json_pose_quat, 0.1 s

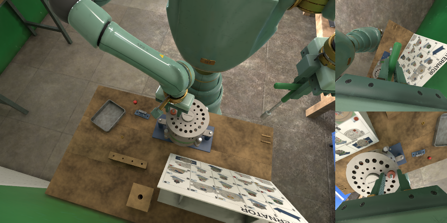R 402 -74 960, 0 0 -100, -16 -99 0, 33. L 359 219 1171, 0 -1 -100, 97 23 0, 14. Base. Camera 675 -20 1574, -40 -11 -91, -28 96 0
{"right": {"position": [0.402, -0.074, 0.960], "rotation": [0.002, 0.997, -0.079, 0.000], "gripper": 0.033}, "left": {"position": [0.359, 0.219, 1.171], "rotation": [0.002, 0.622, 0.783, -0.002], "gripper": 0.014}, "base": [0.000, 0.000, 0.000]}

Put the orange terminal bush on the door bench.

{"right": {"position": [0.401, -0.074, 0.960], "rotation": [-0.002, 0.997, -0.079, 0.000], "gripper": 0.013}, "left": {"position": [0.359, 0.218, 1.171], "gripper": 0.000}}
